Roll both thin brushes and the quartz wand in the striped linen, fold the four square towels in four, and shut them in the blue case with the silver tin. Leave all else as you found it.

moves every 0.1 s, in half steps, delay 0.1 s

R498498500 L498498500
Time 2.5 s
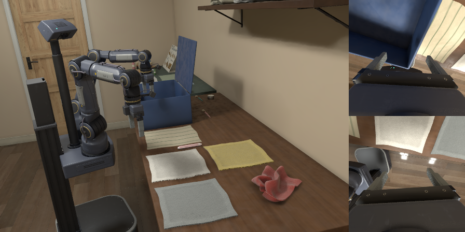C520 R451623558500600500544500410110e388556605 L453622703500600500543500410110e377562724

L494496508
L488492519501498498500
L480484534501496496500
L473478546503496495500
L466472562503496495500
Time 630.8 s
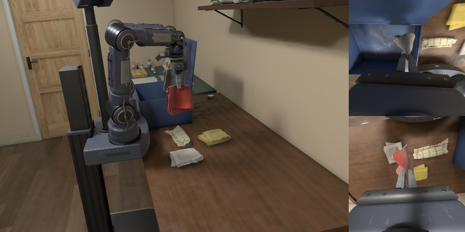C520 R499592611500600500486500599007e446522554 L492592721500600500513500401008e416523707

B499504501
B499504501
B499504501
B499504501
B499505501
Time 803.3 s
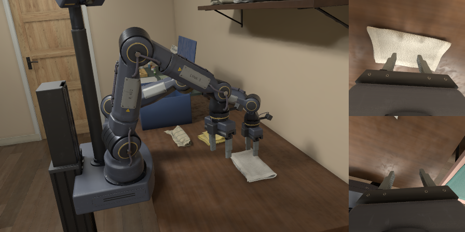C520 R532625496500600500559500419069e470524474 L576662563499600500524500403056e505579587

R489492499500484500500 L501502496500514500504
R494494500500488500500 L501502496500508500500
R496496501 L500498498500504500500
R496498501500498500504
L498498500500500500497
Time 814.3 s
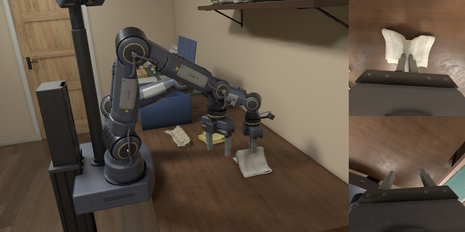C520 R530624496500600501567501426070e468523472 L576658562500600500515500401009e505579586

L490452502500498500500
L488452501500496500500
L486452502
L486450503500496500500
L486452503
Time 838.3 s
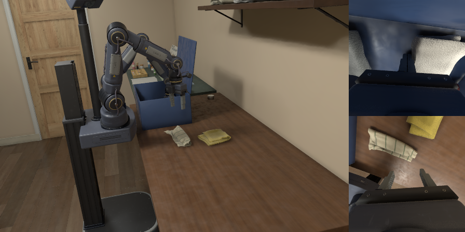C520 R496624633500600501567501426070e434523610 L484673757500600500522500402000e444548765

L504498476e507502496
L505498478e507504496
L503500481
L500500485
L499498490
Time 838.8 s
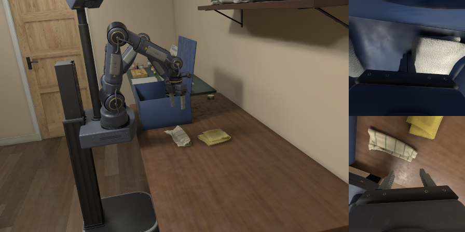C520 R496624633500600501567501426070e434523610 L486673751500600500522500402000e445548762

hold
hold
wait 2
L495496505
L490492511500500500507
L484488517
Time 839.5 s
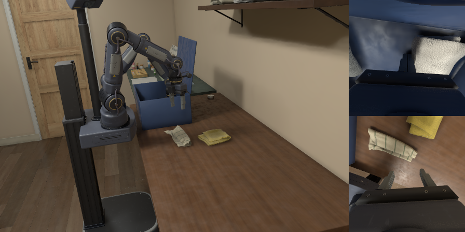C520 R496624633500600501567501426070e434523610 L486673750500600500522500402001e445548762

L477484516500500500514
L471476509
L465468499500500500514
L460466489
L459468486500500500509
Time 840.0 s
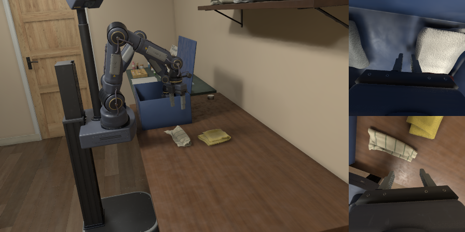C520 R496624633500600501567501426070e434523610 L479668753500600500522500402023e439543763

L461468483
L462468481500500500508
L464470474
L469474469500500500506
L474478470
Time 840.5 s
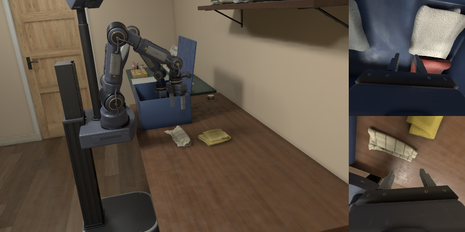C520 R496624633500600501567501426070e434523610 L470660748500600500522500402040e429535760

L477482475
L483486482
L488490485
L494494491
L497496497498500500505
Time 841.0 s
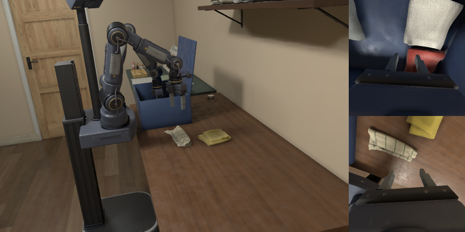C520 R496624633500600501567501426070e434523610 L465656742500600500522500402046e425531758

hold
hold
L498500500500500500497
hold
hold
hold
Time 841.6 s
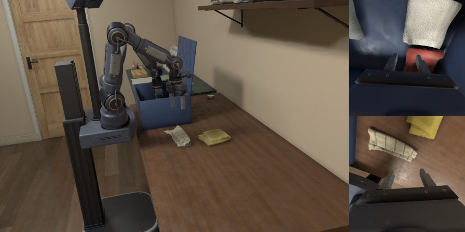C520 R496624633500600501567501426070e434523610 L465655742500600500522500402051e425531758

R500500498500498500500 L499486496500496500503
R500502498500494500500 L500472494500492500504
R501502496500490500500 L502456491502486500500
R502504493500486500500 L503444489502478500507
R504506493500484500500 L506428484500472500500
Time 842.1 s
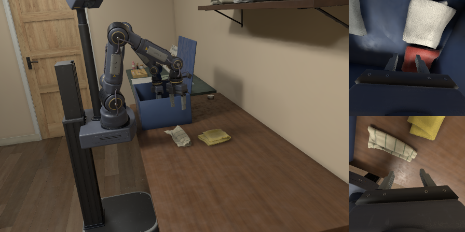C520 R497624633499600501571501429070e435523610 L465649740500600500530500404051e420529757

R504506493500480498500 L508416482500470500506
R504506491500478498500 L508410482500468500500
R504508491500478500500 L509412479500466500503
R506508492500480500500 L510428475500466500500
R506508492500480500500 L513446470500466500503
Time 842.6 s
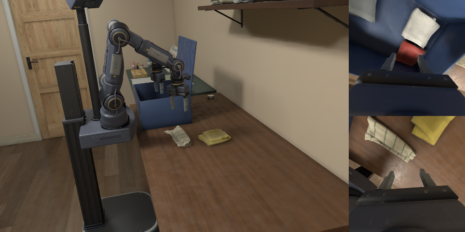C520 R498627630500600500582501443070e437524610 L468627735500600500556500417061e407524755

R504508491500480498500 L513470464500468500500
R504508491500478498500 L515486455500468500503
R504508491500478500500 L516494450500466500500
R506508490500480500500 L518496450500466500503
R504508493500480500500 L519498452500466500500
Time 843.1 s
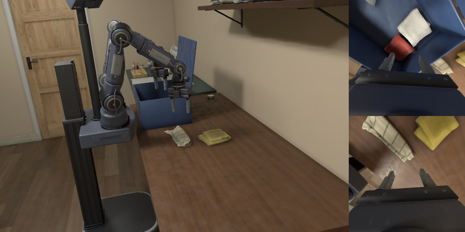C520 R500629628500600500592500460070e439525610 L472621724500600501578501438070e409523751

R503510495500480500500 L517498452498468500504
R501512498500478500500 L516496450498466499500
R502514500500478498500 L516496450500466498503
R500516500500480498500 L517498452500466500500
R500518500500480500500 L517498452500466500503
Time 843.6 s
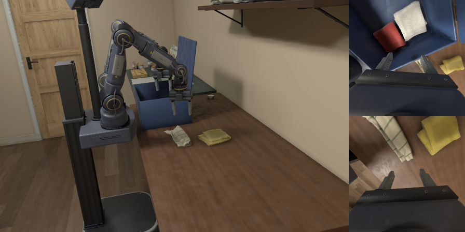C520 R501633627500600500598500478070e441526610 L477620711500600501593500464077e416524745

R500518502500478500500 L517496452500468500500
R501516504500478500500 L517496452500468498503
R499516502500480500500 L517498452500468498500
R499518502500480500500 L518502448500466500500
R499518502500480500500 L520516441500466500500
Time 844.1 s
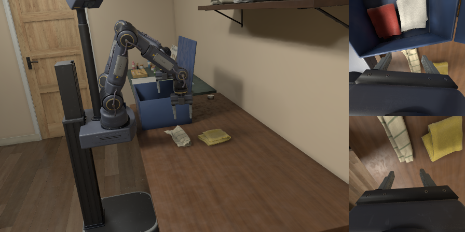C520 R502638627500600500600500497070e445527610 L482620698500600501600500494083e422525736

R500518502500480500500 L523532436500470498500e544520456
R500520502500478498500 L523550434500472498500
R501522504500480498500 L520564441498478500500
R499534504500482500500 L512580460498484500500
R499548502500486500500 L505588480
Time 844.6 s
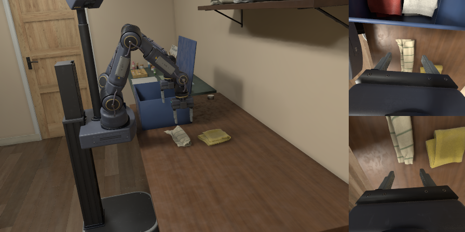C520 R503644628500600500599500516070e449529610 L488632682499600500598501519083e434530723

R497556503500492500500 L501592496500498498500
R497558503 L498594500
R499552502 L496582501
R499540502 L496566501
R497530503 L497550503
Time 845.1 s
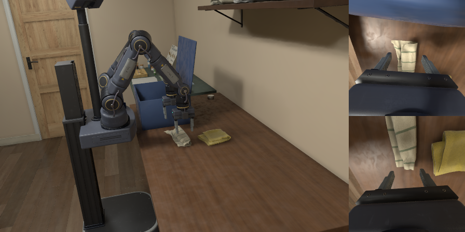C520 R503658628500600500598500521070e459534612 L488656680499600500598501521083e445539714

R497522503 L499536502
L499518502
R498502500
L498498500
hold
hold
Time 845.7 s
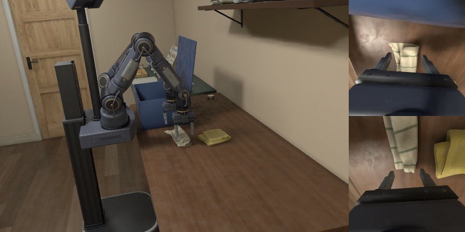C520 R502662628500600500598500521070e463537613 L488662681500600500598500521083e449543712

R499504502 L498504500
R499510502 L498510500500500500505
R500516500 L499516502
R500522500500498498504 L499522502
R500530502 L500530502
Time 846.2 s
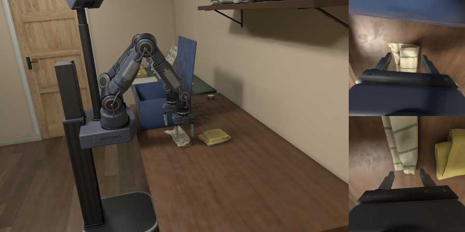C520 R503665628500600500598500521070e465538614 L488665681499600500598500521083e450545711

R500534502 L500534502500500498505e520522497
R500530502500500500500 L501530504
R500526502500500500505 L499526502
R499518502 L499518502
R498514500500500500497 L498514500
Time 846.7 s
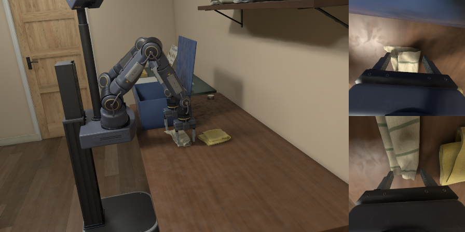C520 R503673629500600500598500522075e471543616 L489673681500600500598500521088e454549710

R498506500 L499506502
L499500502500498500503
hold
L498498500
hold
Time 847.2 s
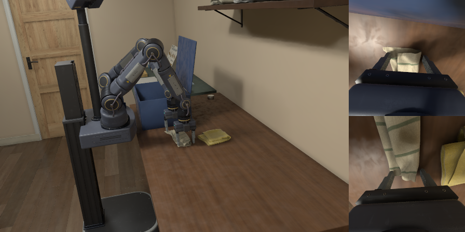C520 R503675629500600500598500522072e472545616 L489674681500600500598500522088e455551709

L498500500500502500495
hold
hold
L496498501500500500505
hold
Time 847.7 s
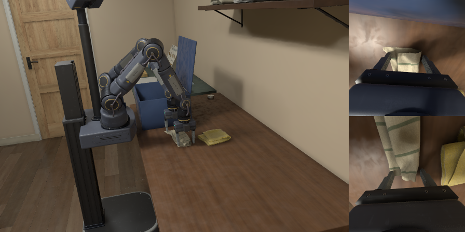C520 R503675629500600500598500522072e472545616 L489674681500600500598500521086e455551709

hold
hold
hold
L499498504
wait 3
L496500501
R499500502
